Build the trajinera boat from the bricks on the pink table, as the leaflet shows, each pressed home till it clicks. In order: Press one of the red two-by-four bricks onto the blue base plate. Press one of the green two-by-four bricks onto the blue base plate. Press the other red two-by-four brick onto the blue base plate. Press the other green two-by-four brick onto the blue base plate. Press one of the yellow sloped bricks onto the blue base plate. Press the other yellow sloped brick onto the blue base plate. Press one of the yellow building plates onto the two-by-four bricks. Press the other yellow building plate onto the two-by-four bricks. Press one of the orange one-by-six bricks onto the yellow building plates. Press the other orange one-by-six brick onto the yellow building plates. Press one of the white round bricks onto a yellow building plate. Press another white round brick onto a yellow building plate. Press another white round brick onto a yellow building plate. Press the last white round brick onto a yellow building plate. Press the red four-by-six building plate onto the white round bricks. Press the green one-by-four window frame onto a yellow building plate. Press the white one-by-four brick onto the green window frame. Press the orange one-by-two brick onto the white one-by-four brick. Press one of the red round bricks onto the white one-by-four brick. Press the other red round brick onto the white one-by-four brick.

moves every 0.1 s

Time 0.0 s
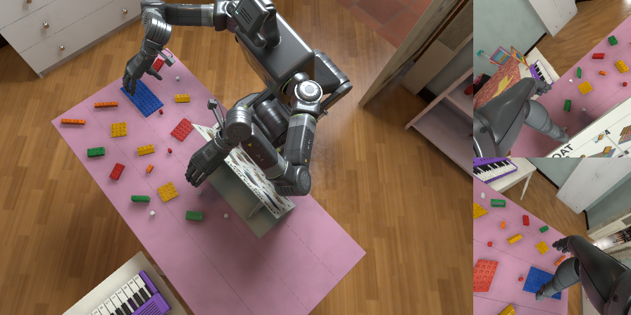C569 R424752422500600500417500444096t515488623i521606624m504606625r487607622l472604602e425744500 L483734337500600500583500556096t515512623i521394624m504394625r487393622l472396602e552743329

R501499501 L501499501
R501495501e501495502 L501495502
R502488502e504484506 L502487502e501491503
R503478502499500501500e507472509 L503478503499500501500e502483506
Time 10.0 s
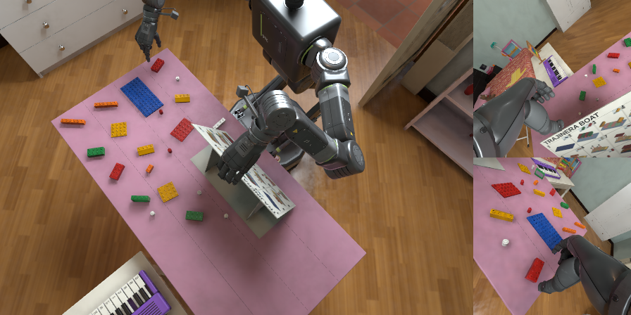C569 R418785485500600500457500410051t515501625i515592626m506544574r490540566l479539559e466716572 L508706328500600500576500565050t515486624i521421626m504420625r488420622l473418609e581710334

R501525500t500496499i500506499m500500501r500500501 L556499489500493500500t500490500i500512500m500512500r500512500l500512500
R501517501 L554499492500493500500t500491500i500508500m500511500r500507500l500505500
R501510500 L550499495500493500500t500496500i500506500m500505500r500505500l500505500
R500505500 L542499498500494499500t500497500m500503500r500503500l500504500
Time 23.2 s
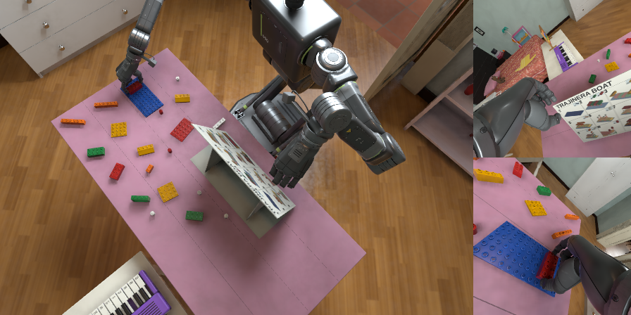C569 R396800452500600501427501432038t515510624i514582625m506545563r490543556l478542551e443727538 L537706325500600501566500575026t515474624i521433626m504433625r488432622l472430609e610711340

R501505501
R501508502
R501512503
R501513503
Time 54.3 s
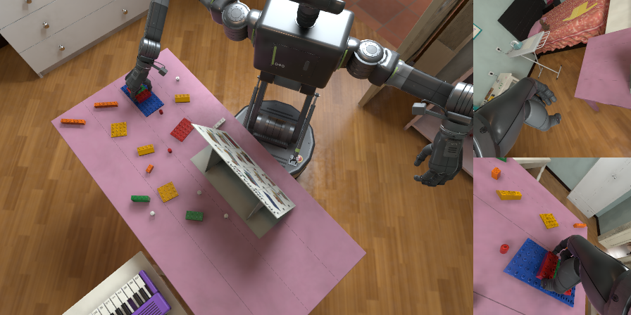C569 R407798441501600500427501432038t514511624i514583625m506545563r490542556l478541551e448707519 L631705326500600500508500600026t515474624i521433626m504433625r488432622l472430609e681711381

R499504500
R499502499
R500502499
hold
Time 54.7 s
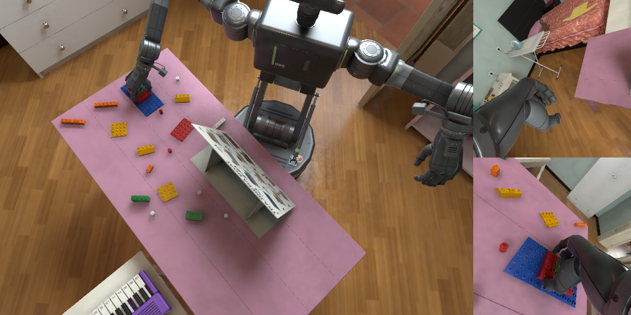C569 R407799441501600500427500432038t512511624i515583625m506545563r490543556l478541551e448707519 L631705326500600500509500600026t515474624i521433626m504433625r488432622l472430609e681711381

R500501499500500500500
hold
Rt504534493
hold
R500502500500501500500
R499502501500503500500
R499502501500503500500t505534493i503466492
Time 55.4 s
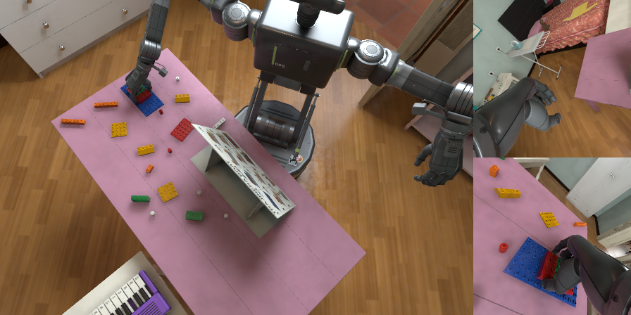C569 R407800441500600499425500433038t512511624i515583625m506545563r490543556l478541551e448708519 L631705326500600500508500600026t515474624i521433626m504433625r488432622l472430609e681711381

R499502501
hold
hold
R500502500
R500504500
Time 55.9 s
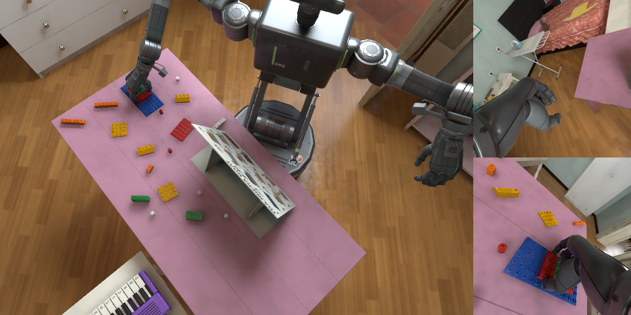C569 R407800441500600499425500434038t513511624i515583625m506545563r490543556l478541551e448708519 L631705326500600500508500600026t515474624i521433626m504433625r488432622l472430609e681711381

R500507500t505534492
R499510500
R499512501
R499513501501501499500
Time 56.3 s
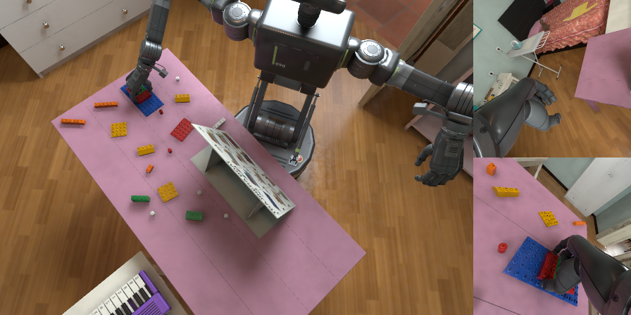C569 R407801441500600499425499434038t513510624i515582625m506545563r490543556l478541551e448709519 L632706326499600500508500600026t515474624i521433626m504433625r488432622l472430609e681711381

R499512501502501498500
R499511501503501497500
R499511502503500496500
R499510502503500497500
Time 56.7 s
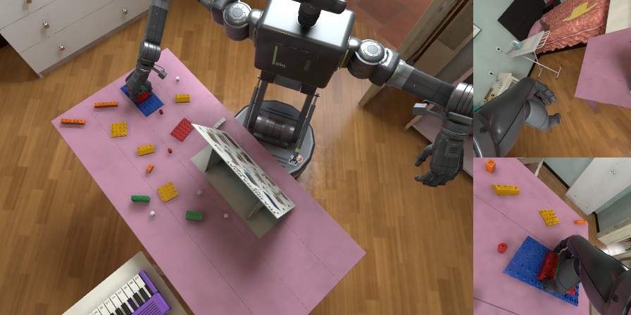C569 R407801441502600501424502435038t513510624i514581625m506545563r490543556l478541551e446709517 L632706326499600500509500600026t515474624i521433626m504433625r488432622l472430609e681711381

R500507502501500499500
R501503502499501501500
R502500501498501502500
hold
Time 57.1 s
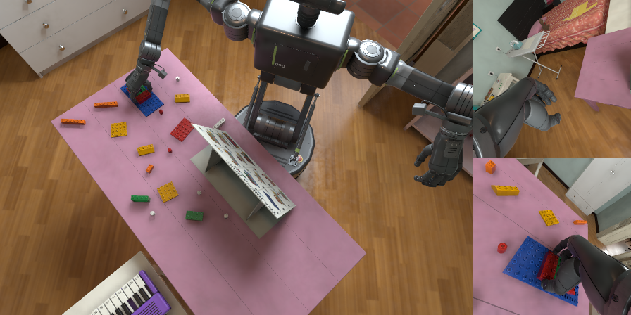C569 R407801441501600500424500435038t513510624i515582625m506545563r490543556l478541551e447709518 L631706326500600500509500600026t515474624i521433626m504433625r488432622l472430609e681711381

R501501501
hold
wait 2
R500500500t503527497i503475496
Rt501509500i501491500
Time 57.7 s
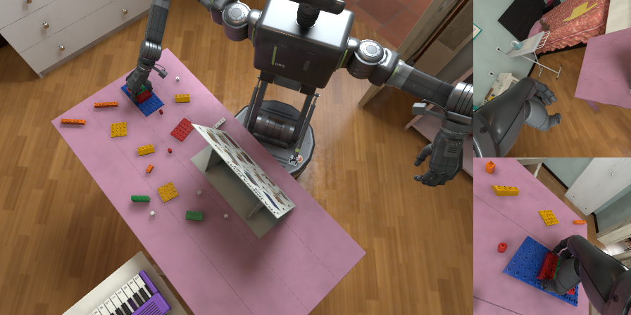C569 R407801441501600500424500435039t514510624i515582625m506545563r490543556l478541551e448709519 L631705326500600500508500600026t515474624i521433626m504433625r488432622l472430609e681711381

Rt500499500i500501500
Rt500499500
Rt500498500i500501500
Rt500498500i500501500
Rt500494500i499505500m500500502r500499501l500499501
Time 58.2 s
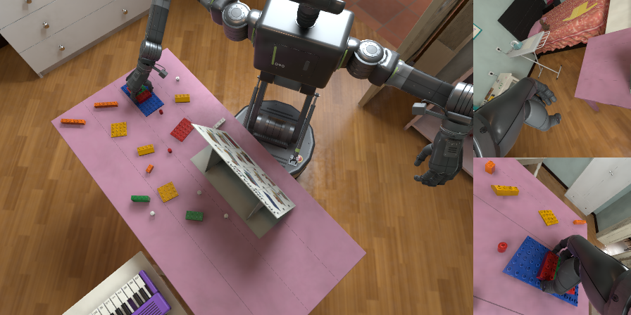C569 R407801442500600499424500435043t513507624i515585625m506545563r490543556l478541551e448709519 L631705326500600500508500600026t515474624i521433626m504433625r488432622l472430609e681711381

R500499499t501491500i500511500m500499505r500498504l501498503
Rm500500506r500499503l500498505
Ri500505500m500500506r500499506
Rt501499500m500500506r500499505l500500502
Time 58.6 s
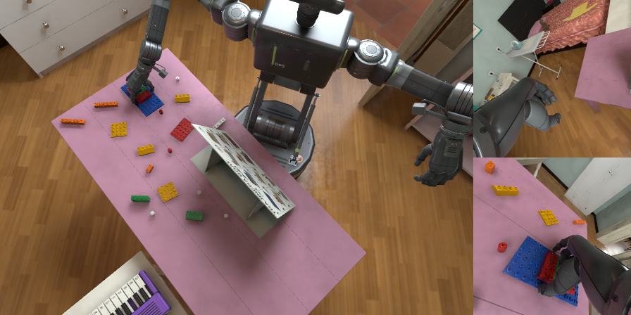C569 R407801441500600499424500435056t514498624i515595625m506544569r490541561l478539556e448709519 L631705326500600500508500600026t515474624i521433626m504433625r488432622l472430609e681711381

R500496499r500499505l501500502
R500490499r500500502
R500482499r500500502l501500502
R499474499m500500501l500500502e508488507
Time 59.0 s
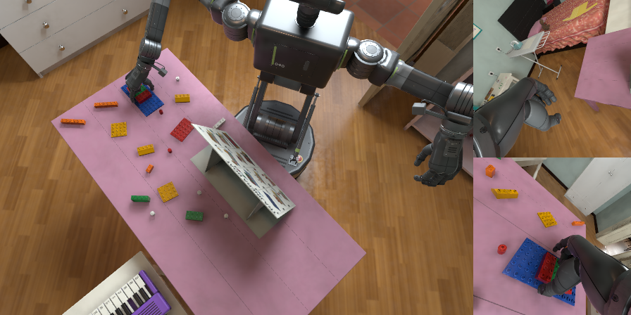C569 R407797441500600499424500435056t515498624i515595625m506544574r490540565l479539558e449707520 L631705326500600500508500600026t515474624i521433626m504433625r488432622l472430609e681711381

R500473500
R500479499
R500488499
R500494499
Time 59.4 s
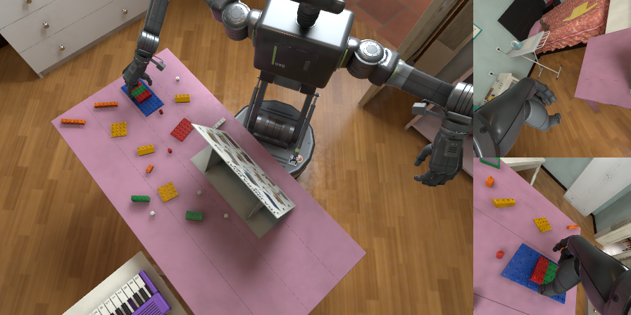C569 R407789441500600499424500435056t515498624i515595625m506544574r490540566l478539559e451703521 L631705326500600500508500600026t515474624i521433626m504433625r488432622l472430609e681711381

hold
R499499499
hold
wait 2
B500498504
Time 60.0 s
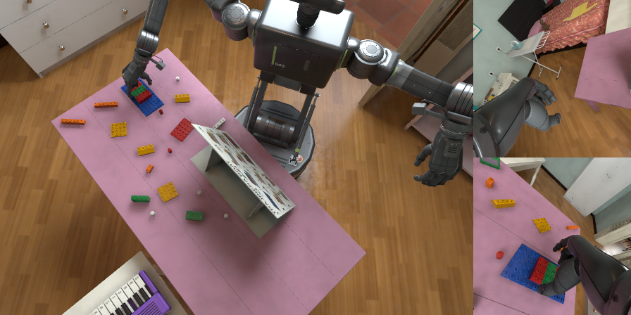C569 R407788441500600499424500435056t515498624i515595625m506544574r490540566l478539559e451703521 L631705326500600500508500600026t515474624i521433626m504433625r488432622l472430609e681711381

B501493517
B504486534
B506479549
R497502499 B506475557
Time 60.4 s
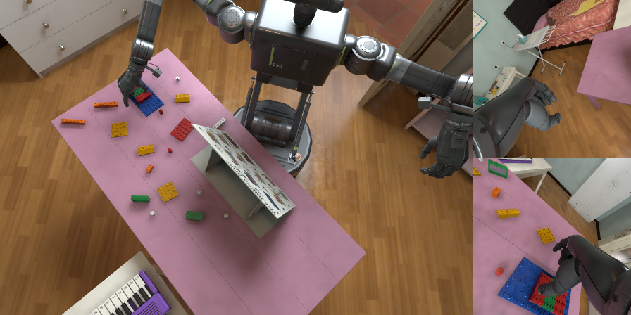C569 R403788427500600499430500428056t515498624i515595625m506544574r490540566l478539559e440703511 L637706333499600500499500600026t515474624i521433626m504433625r488432622l472430609e681711393

B506474559
B505478552
B504483540
B502491521
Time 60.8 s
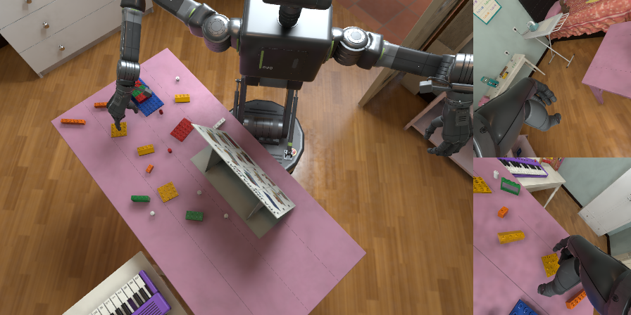C569 R398789404501600500443500418056t515498624i515595625m506544574r490540566l478539559e422703492 L644705347500600500484500599026t515474624i521433626m504433625r488432622l472430609e679711413

hold
hold
hold
hold
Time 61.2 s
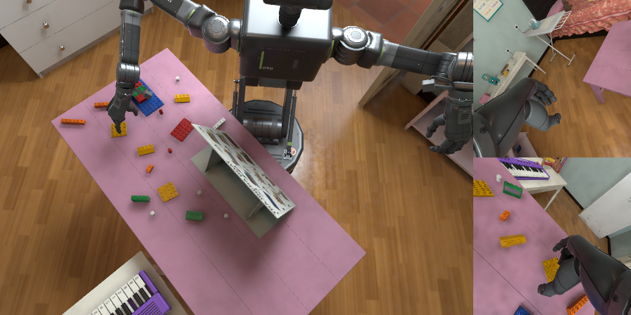C569 R399788402500600499443500418056t515498624i515595625m506544574r490540566l478539559e421703491 L646706348499600500483500598026t515474624i521433626m504433625r488432622l472430609e679711414

hold
hold
hold
hold
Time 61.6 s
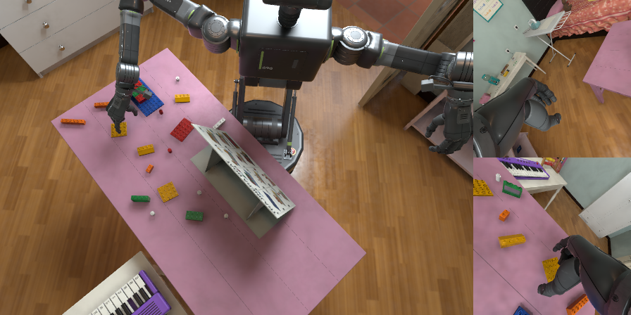C569 R399789402501600500443500418056t515498624i515595625m506544574r490540566l478539559e421703491 L645705348500600500483500598026t515474624i521433626m504433625r488432622l472430609e679711414

R501495493500497500500
R502491485500493500500
R504491470500485500500
R508494457500478500500
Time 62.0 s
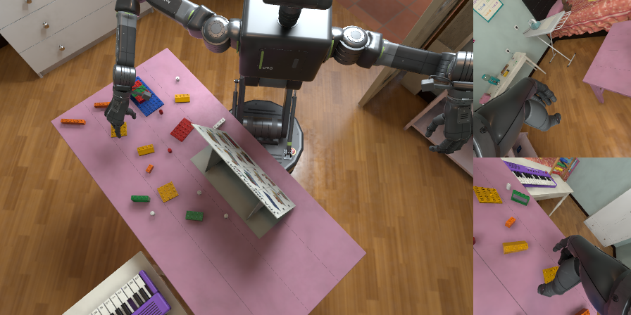C569 R400786394501600500455500410056t515498624i515595625m506544574r490540566l478539559e419701487 L645705348500600500483500598026t515474624i521433626m504433625r488432622l472430609e679711414

R512498448500474500500e480505460
R515499445500472500500e481513459
R518499445500472501500
R521499447500472501500
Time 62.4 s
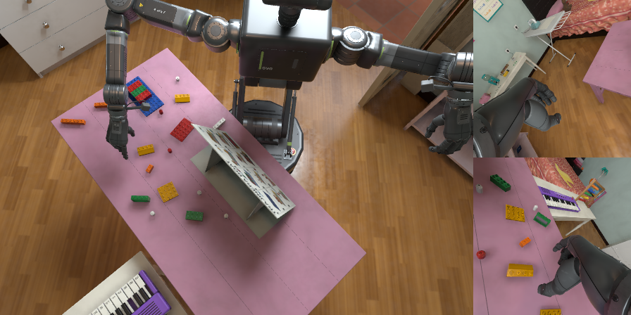C569 R406786373500600500492500400056t515498624i515595625m506544574r490540566l478539559e411704470 L645705348500600500483500598026t515474624i521433626m504433625r488432622l472430609e679711414

R525499448500471500500
R528499449499471500500
R531499451499471500500
R533499453500471501500
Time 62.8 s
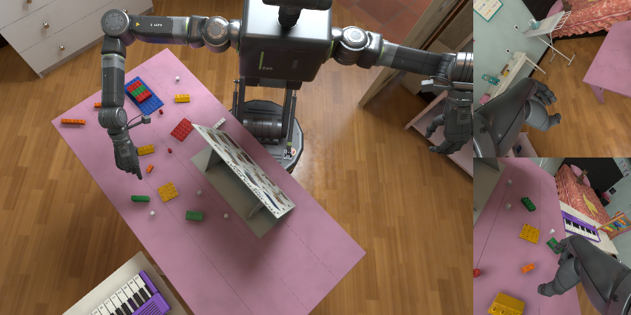C569 R417786353501600500531500405056t515498624i515595625m506544574r490540566l478539559e408714452 L645705348500600500483500598026t515474624i521433626m504433625r488432622l472430609e679711414

R536499455500471501500
R538499457499472500500
R540499459499472500500
R541499461500471500500e514515444
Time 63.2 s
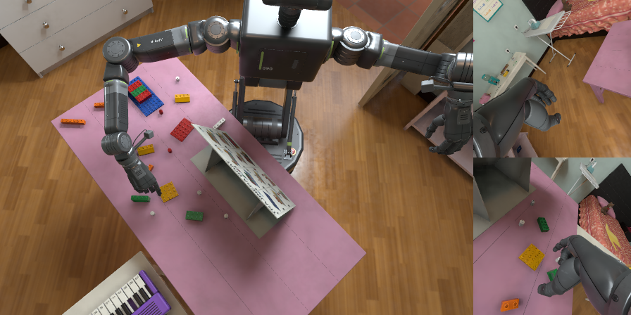C569 R433786336500600500565500424056t515498624i515595625m506544574r490540566l478539559e409722431 L645705348500600500483500598026t515474624i521433626m504433625r488432622l472430609e679711414

R543499463500471500500e519513442
R544499465500472500500e523511444
R547499467499472500500e528511445
R547499469499472501500e533509446
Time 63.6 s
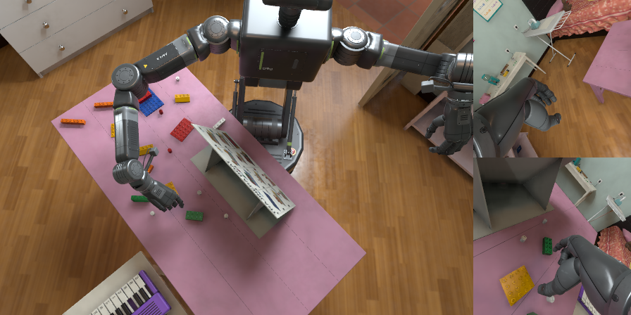C569 R451786322500600500590500456056t515498624i515595625m506544574r490540566l478539559e418727408 L645706347500600500483500598026t515474624i521433626m504433625r488432622l472430609e679711414

R547500472499473500500e537508447
R545502476500475500500e539506452
R537507482500480500500
R527510488499485500500
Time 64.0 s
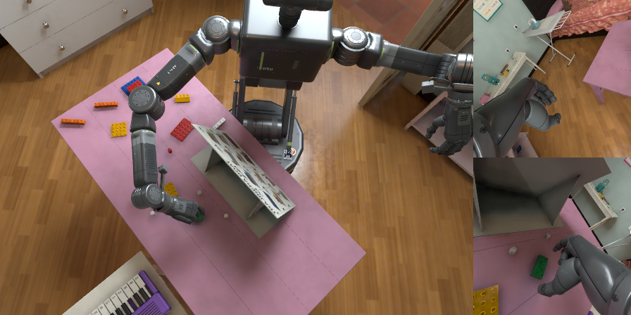C569 R467788313500600500599500486056t515498624i515595625m506544574r490540566l478539559e433730389 L645706347500600500483500598026t515474624i521433626m504433625r488432622l472430609e679711414

R514513495499492500500
R504512499
R499507500
R499503500500500500500
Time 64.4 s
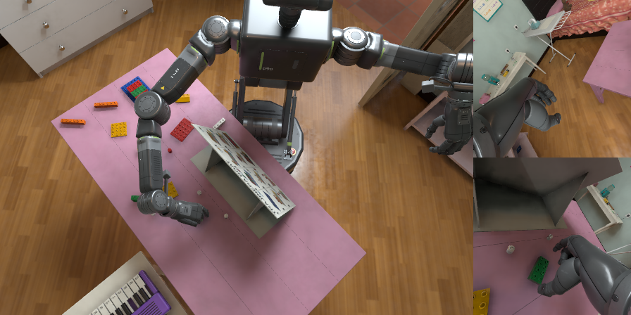C569 R469792312500600500600500491056t515498624i515595625m506544574r490540566l478539559e438732386 L645706347500600500483500598026t515474624i521433626m504433625r488432622l472430609e679711414

hold
hold
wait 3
R499499502
R498499503
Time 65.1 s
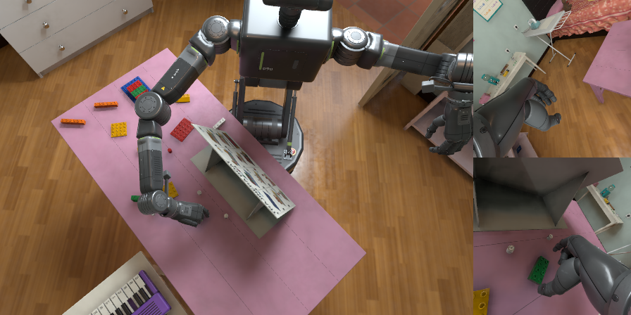C569 R470792312500600500600500491056t515498624i515595625m506544574r490540566l478539559e438733386 L645706347499600500483500598026t515474624i521433626m504433625r488432622l472430609e679711414

hold
hold
hold
R499505502
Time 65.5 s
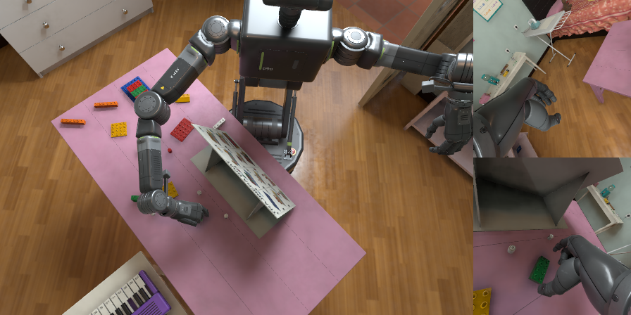C569 R469792312500600500600500491056t515498624i515595625m506544574r490540566l478539559e438733386 L645706347499600500483500598026t515474624i521433626m504433625r488432622l472430609e679711414

R498511502500501501500
R498516502
R498517501
R499516502
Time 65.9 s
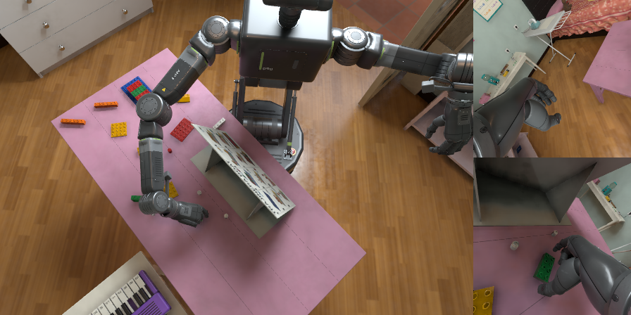C569 R468799313499600500599501490056t515498624i515595625m506544574r490540566l478539559e438735386 L645706347499600500483500598026t515474624i521433626m504433625r488432622l472430609e679711414

R500513501
R500507501
R499503501
hold
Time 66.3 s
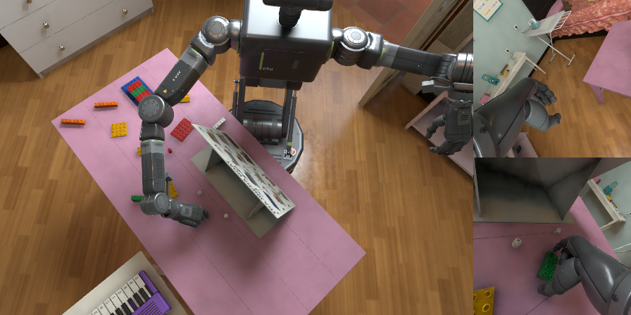C569 R469802313499600500600501490056t515498624i515595625m506544574r490540566l478539559e440737386 L645706347499600500483500598026t515474624i521433626m504433625r488432622l472430609e679711414

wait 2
Rt500507500i500495500
hold
Rt500507500i501495500
Rt500506500i501495500
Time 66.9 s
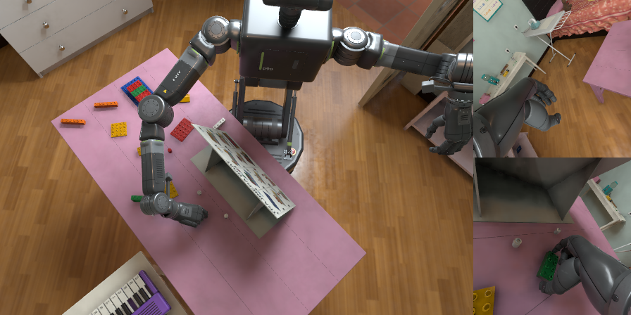C569 R468802313499600500599501490047t515505624i515590625m506544574r490540566l478539559e440737386 L645706347499600500483500598026t515474624i521433626m504433625r488432622l472430609e679711414

Rt500506500i500495500
Rt500506500i500495500
Rt500505500i500495500
Rt500505500i500494500
Rt501518499i501482499m500500497r500500498l501500498
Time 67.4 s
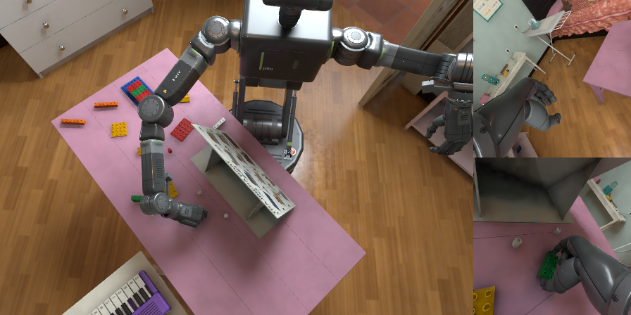C569 R468802313499600500599501490039t515510624i515585625m506544574r490540566l478539559e440737386 L645706347499600500483500598026t515474624i521433626m504433625r488432622l472430609e679711414

Rt502530495i503470495r500500497
R500496501t502534493i503467494m500500497r500500497l501501497
R500491501t503535492i503466493m500500497r500500497
R500483501m500500497r500500497l501500498
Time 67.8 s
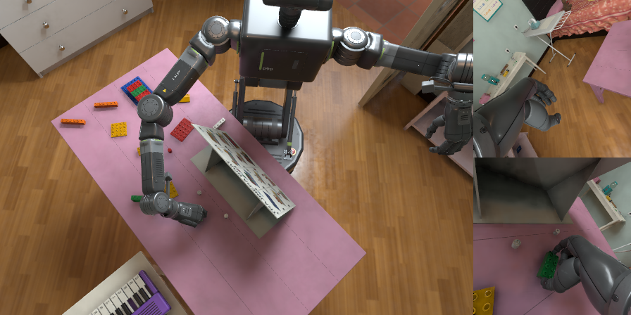C569 R469800313499600500599501490037t515512624i515584625m506544570r490540562l479540556e439737386 L645706347499600500483500598026t515474624i521433626m504433625r488432622l472430609e679711414

R500475501m500500497r500500497l500500498e494486500
R500470500m500500497r500500497l500500498
R499468501
R499476501m500500497r500501497l500501498
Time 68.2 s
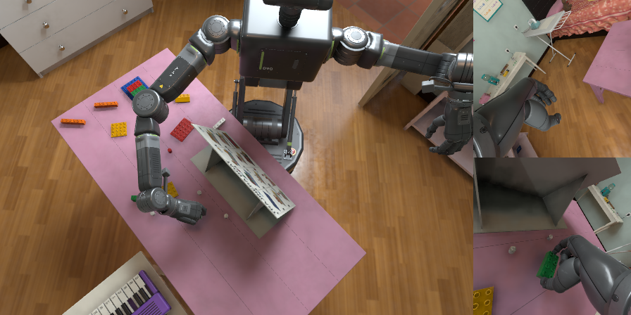C569 R468789313499600500599501490037t516512625i515584625m506544567r490540559l479540553e436731387 L645706347499600500483500598026t515474624i521433626m504433625r488432622l472430609e679710414

R500487501
Rt502534492m500500497l500501498
R499499501m500501498r500501499
hold
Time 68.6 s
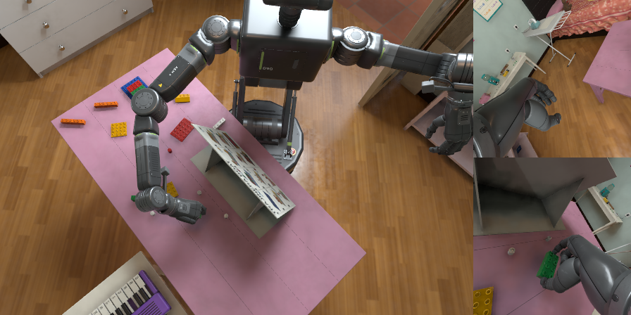C569 R468787313499600500599501490037t515512625i515584625m506545563r490541557l478541551e436730387 L645706347499600500483500598026t515474624i521433626m504433625r488432622l472430609e679710414

hold
Rr499501499l500501500 B496497499
B490493496
B482487493
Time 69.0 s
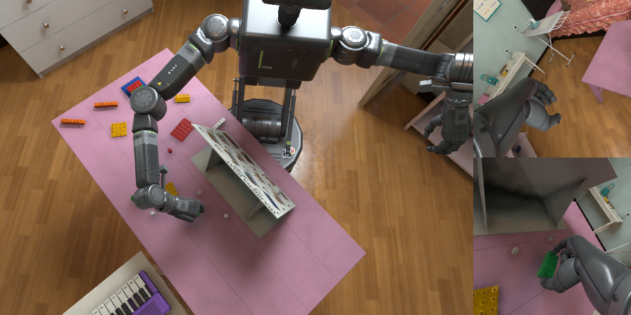C569 R466787316499600500599501489037t515512625i515584625m506545563r490542556l478542551e434730390 L643706349499600501483499599026t515474624i521433626m504433625r488432622l472430609e678710416

B475482490
R498498503 B468477487
B462473485
B457470483
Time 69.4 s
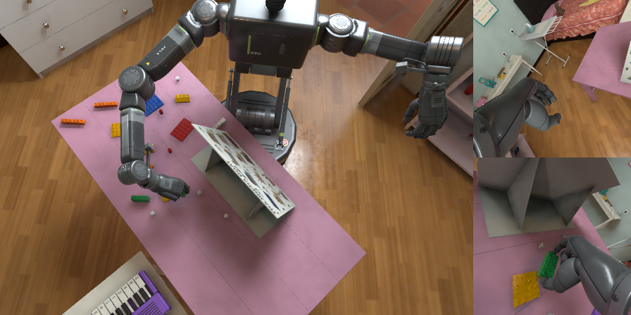C569 R451787336499600500599501485037t515512625i515584625m506545563r490542556l478542551e423730409 L629706362500600500488500599026t515474624i521433626m504433625r488432622l472430609e668710425

B453467482
B449464480
B445462479
B444462478
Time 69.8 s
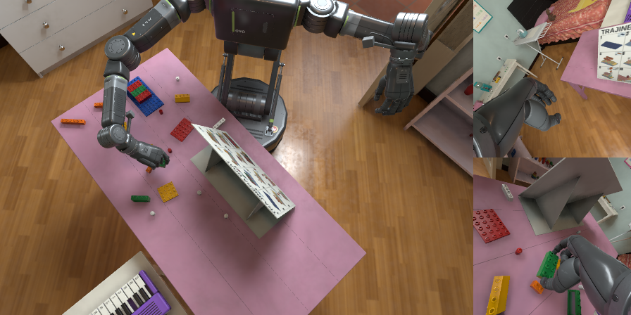C569 R430787366499600500598501479037t515512625i515584625m506545563r490542556l478542551e407730439 L609706381500600500494500600026t515474624i521433626m504433625r488432622l472430609e652710442

B444461478
B444461478
B446462479
B448464479
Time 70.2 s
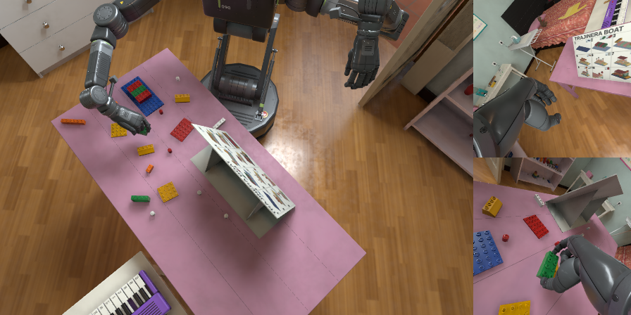C569 R409787400500600500596500473037t515512625i515584625m506545563r490542556l478542551e392730474 L589705403500600500500500600026t515474624i521433626m504433625r488432622l472430609e636710460

Rt501534492r500501499 B451466481
B455469483
B462473485
B467476486
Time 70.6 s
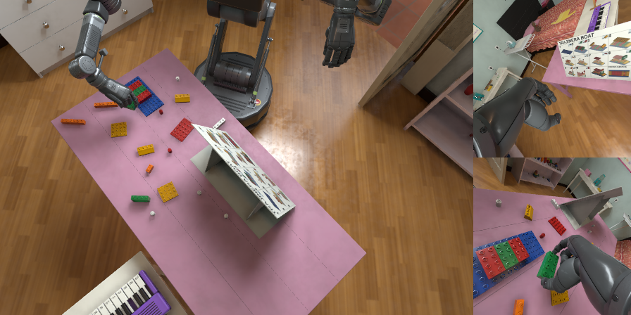C569 R395787427500600500595500468037t514512624i515584625m506545563r490543556l478542551e382730504 L575705421500600500506500600026t515474624i521433626m504433625r488432622l472430609e625710476

B473481489
B480486492
B487491495
hold
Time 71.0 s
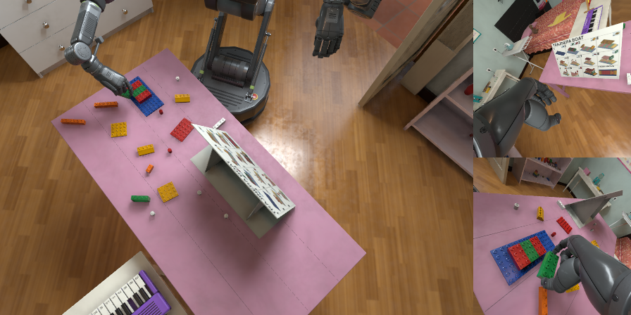C569 R390787439500600500594500465037t514512624i515584625m506545563r490543556l478542551e377730518 L569705429500600500508500600026t515474624i521433626m504433625r488432622l472430609e619710484

hold
hold
hold
hold
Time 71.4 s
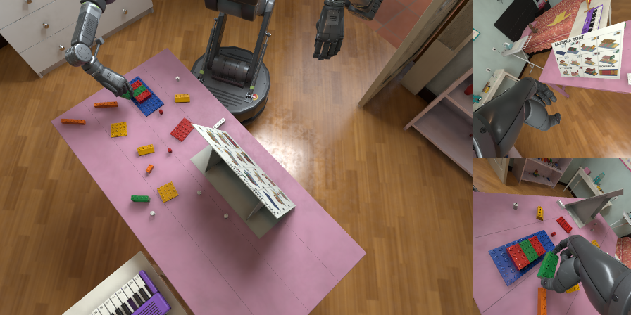C569 R390787438499600500594501466037t514512624i515584625m506545563r490543556l478542551e377730518 L570706427500600501508499600026t515474624i521433626m504433625r488432622l472430609e619711484

hold
R503497498500503500500
R508495493500508500500
R515495486500515500500
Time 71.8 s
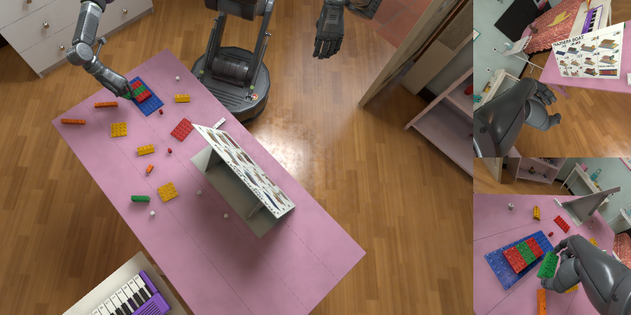C569 R392786436499600500591501459037t514512624i515584625m506545563r490543556l478542551e377730518 L570706428500600500508500600026t515474624i521433626m504433625r488432622l472430609e619710484

R520497482499521500500
R522499480499525500500
R521499480499527500500
R519498481499528499500e498492500
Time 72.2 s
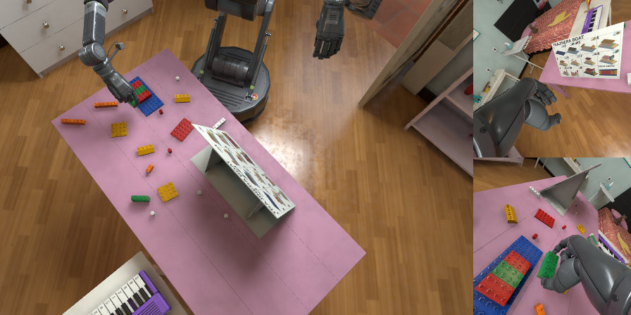C569 R401786428499600500572501431037t514512624i515584625m506545563r490543556l478542551e376730519 L570706428500600500508500600026t515474624i521433626m504433625r488432622l472430609e619710484

R517498483500528499500e499491498
R515499486500528500500e500490497
R514499489499529500500
R511498492499529500500
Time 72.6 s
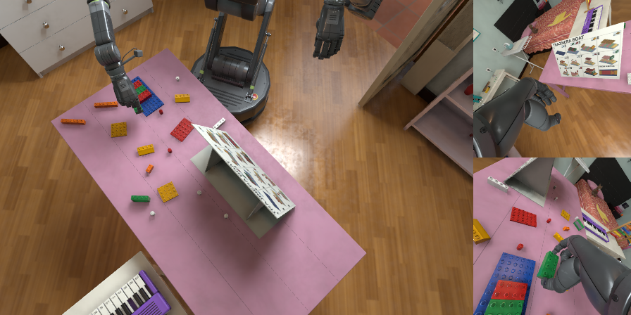C569 R407786422500600501540501408037t514512624i515584625m506545563r490543556l478542551e376726518 L570706428500600500508500600026t515474624i521433626m504433625r488432622l472430609e619710484

R509499495499528500500
R508499497500528500500
R507499500500528499500
R506498503500529499500
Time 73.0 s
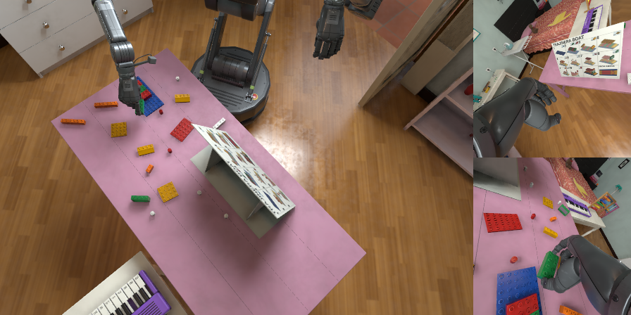C569 R410786421500600501503501400037t514512624i515584625m506545563r490543556l478542551e377723516 L570706428500600500508500600026t515474624i521433626m504433625r488432622l472430609e619710484

R505499507500528500500t504534492
R504499510499528500500e503499496
R503499513499529500500e503499496
R503498517499529500500
